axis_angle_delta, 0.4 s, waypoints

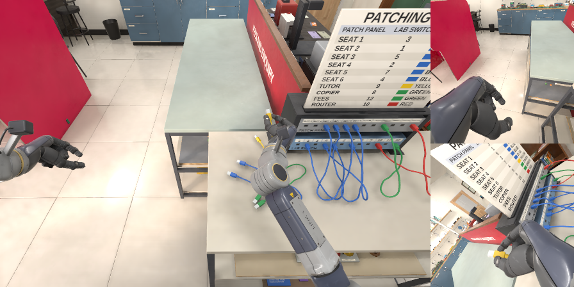R 609 -172 1076, 95 30 -9, 29 -95 -8, 1, tips 15 35 124, 16 58 125, 6 45 63, -10 43 56, -22 42 50. L 457 365 1062, 28 -46 -84, -85 -53 1, 15, tips 15 -26 124, 15 -69 125, 7 -43 74, -10 -40 66, -22 -39 60. Base. Head 0 47. Camera 112 1 1494, 68 0 -73, 0 -100 0

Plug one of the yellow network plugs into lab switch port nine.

right position: -1.8 -0.8 9.2; rotation: 0.27 -0.96 -0.06 9.0; gripper: 0.0; thumb: 0.4 1.5 -0.5; index: 0.2 -1.5 -0.6; middle: 0.0 0.0 -0.1; ring: 0.0 -0.1 0.0; little: 0.1 0.0 0.0
left position: 0.0 0.0 0.0; gripper: 1.5; thumb: 0.0 0.0 0.0; index: 0.0 0.0 0.0; middle: 0.0 0.0 0.0; ring: 0.0 0.0 -0.1; little: 0.0 0.0 0.0
head: -0.2 -0.1
